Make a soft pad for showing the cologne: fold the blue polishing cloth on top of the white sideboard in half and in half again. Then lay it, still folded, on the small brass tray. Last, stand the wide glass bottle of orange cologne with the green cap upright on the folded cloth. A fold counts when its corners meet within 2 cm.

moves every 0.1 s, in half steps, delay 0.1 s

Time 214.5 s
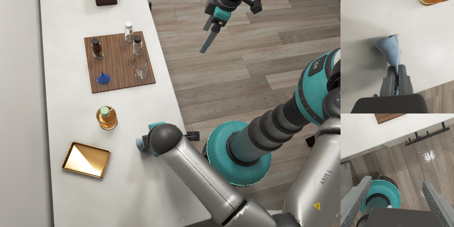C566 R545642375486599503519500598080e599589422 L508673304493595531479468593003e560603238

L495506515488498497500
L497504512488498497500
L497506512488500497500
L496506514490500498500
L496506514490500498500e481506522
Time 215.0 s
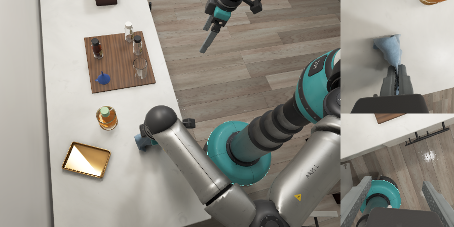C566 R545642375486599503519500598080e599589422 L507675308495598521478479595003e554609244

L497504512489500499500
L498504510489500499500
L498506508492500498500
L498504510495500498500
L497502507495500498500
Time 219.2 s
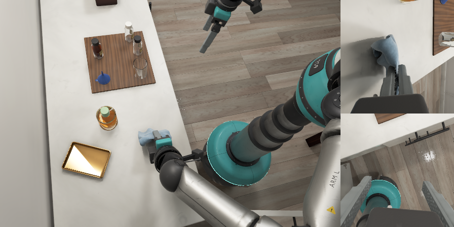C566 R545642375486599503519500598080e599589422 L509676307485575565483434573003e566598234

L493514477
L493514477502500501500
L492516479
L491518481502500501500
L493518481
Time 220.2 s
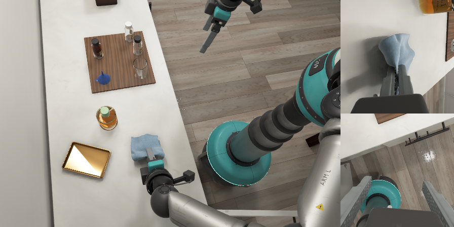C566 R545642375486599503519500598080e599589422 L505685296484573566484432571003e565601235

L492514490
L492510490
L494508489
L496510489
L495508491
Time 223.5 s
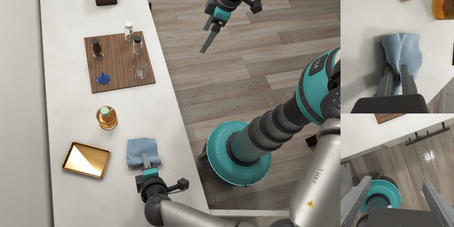C566 R545642375486599503519500598080e599589422 L502689292485573566484432571011e563604236

L500502500
L500502500
L500502500
hold
hold
hold
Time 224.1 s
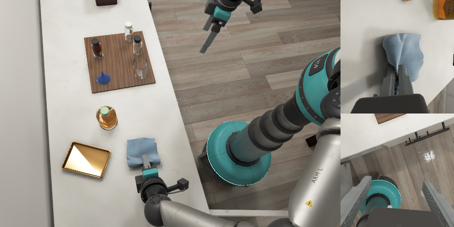C566 R545642375486599503519500598080e599589422 L502690292485573566484432571003e562605237

hold
L501488503
L500478504498498499500
L498472505
L495470506497498501500
L493470506498496499500
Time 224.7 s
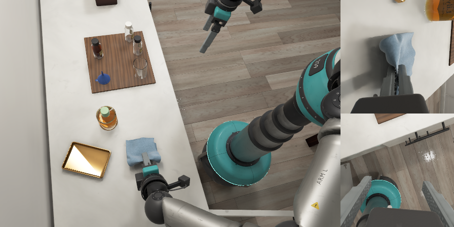C566 R545642375486599503519500598080e599589422 L502685293484574565483433572003e563602236

L491468505498494499500
L490466507496494498500
L489466506496492498500
L486464502496488498500
L480462500496484498500
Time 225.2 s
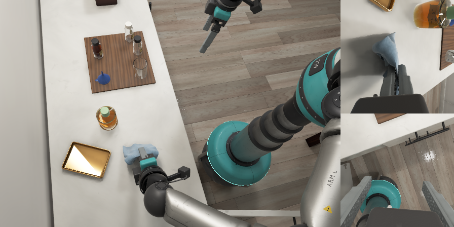C566 R545642375486599503519500598080e599589422 L499676295481576562477435573003e565599234

L475462502496480498500
L471464502496476498500
L464470501496474498500
L462478500498474499500
L461486500498474499500
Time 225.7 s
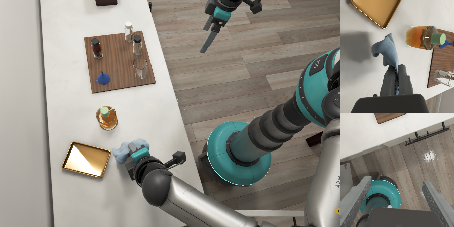C566 R545642375486599503519500598080e599589422 L491667295470578554462438568003e566596234

L455492497498474499500
L450496495498476499500
L445496490498476499500
L441496489500474500500
L440496488500474500500
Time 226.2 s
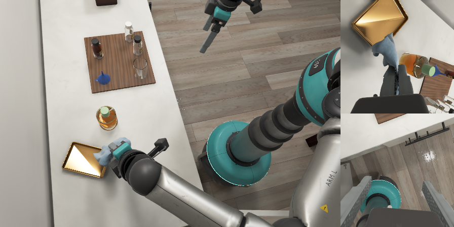C566 R545642375486599503519500598080e599589422 L478665293459579545446439558003e562601237

L439498490500476500500
L439502490498476499500
L443502489498476499500
L449500492500476500500
L455498497499476502500
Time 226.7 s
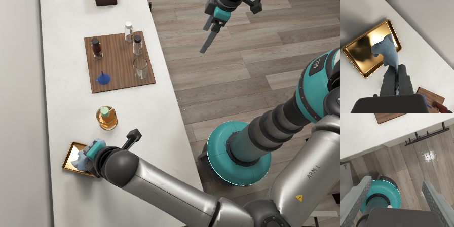C566 R545642375486599503519500598080e599589422 L461664291451580534434440545003e554608244

L461500504499476502500
L464502506499478502500e479506528
L466502507500480500500
L469500506502480501500
L473502507499480502500
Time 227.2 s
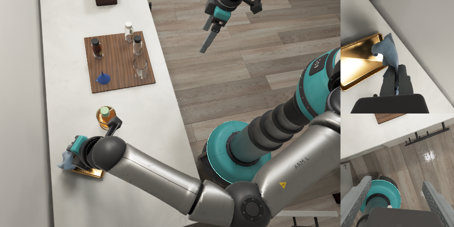C566 R545642375486599503519500598080e599589422 L451665292444580523426440530003e548611253

L475502506499482502500
L477502507502484501500
L480502506502484501500
L484502506499486502500
L487504505499488502500
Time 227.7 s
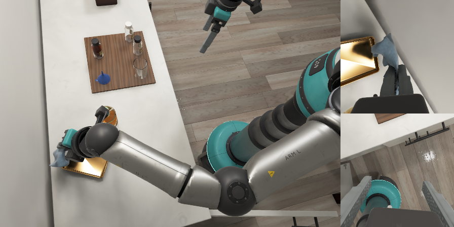C566 R545642375486599503519500598080e599589422 L445665294440579514423439518003e543613260

L488504503500490500500
L492502503500494500500
hold
hold
hold
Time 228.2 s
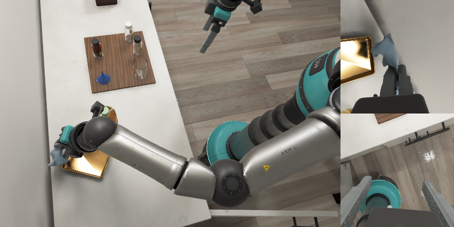C566 R545642375486599503519500598080e599589422 L443666295439579510422438514003e542614263

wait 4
L501504498502498501500
L503508499501498503500
L504510500
L504514500501500503500
L506516501502500505500
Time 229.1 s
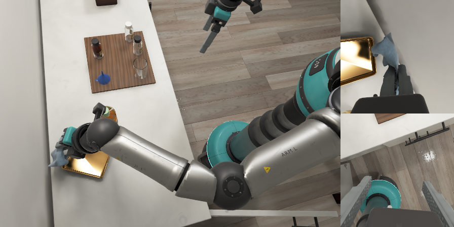C566 R545642375486599503519500598080e599589422 L443668294438578510423437513003e542615262

L509516500
L509516500501500503500
L509516500501500503500
L509518500500500504500
L509518500502500505500
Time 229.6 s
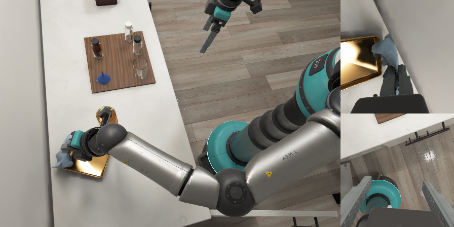C566 R545642375486599503519500598080e599589422 L446672294435575511426434512003e545616259

L510518498
L511516496501498503500
L512514497500498504500
L516514499500500504500
L517512497500500504500
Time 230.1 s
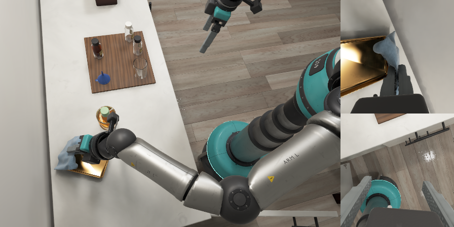C566 R545642375486599503519500598080e599589422 L449677294432573511428431511003e547618256

L520510494501500503500
L520508496501500503500
L518510495501500503500
L515512496
L513510495501500503500
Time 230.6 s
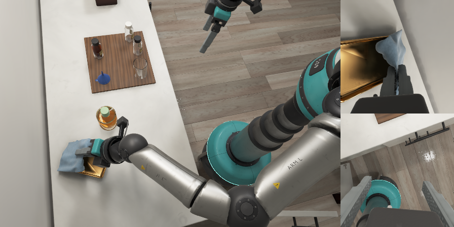C566 R545642375486599503519500598080e599589422 L454680292430571512430429511003e550618252

L511508496
L510508498
L508508497e501494494
L506508496
hold
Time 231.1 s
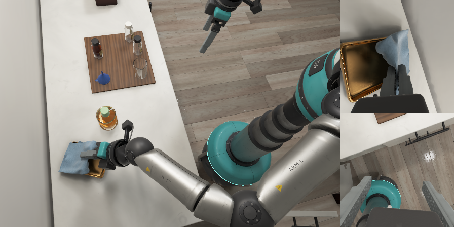C566 R545643375486599503519500598080e599589422 L456682291429570512431428511003e552617249

hold
hold
hold
L502504501501500503500
L505508502
L507510499499500502500
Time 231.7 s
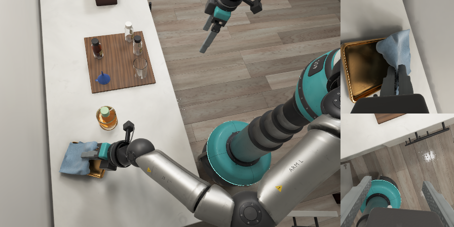C566 R545642375486599503519500598080e599589422 L457683291429569512432428511003e552617249

L509510500499500502500
L511512501501500503500
L511512501501500503500
L510512498501500503500
L510512498501500503500
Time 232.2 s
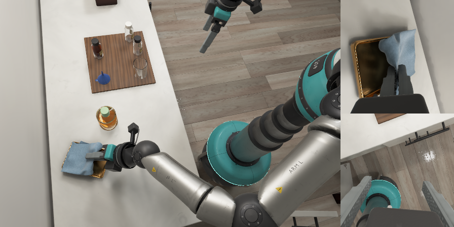C566 R545642375486599503519500598080e599589422 L460686291427568512433426511003e553618248

L508512497
L505510498499500502500
L503506499
hold
hold
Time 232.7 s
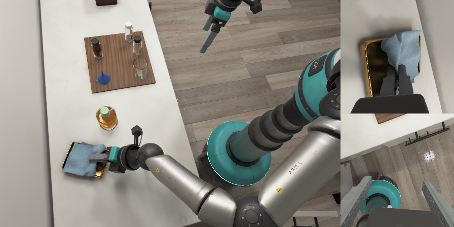C566 R545642375486599503519500598080e599589422 L461688291426566512434425511003e554619247

L498498495
L499496488
L499496488
L499500493500502500500
L499502497500506500500
L500500500502508501500
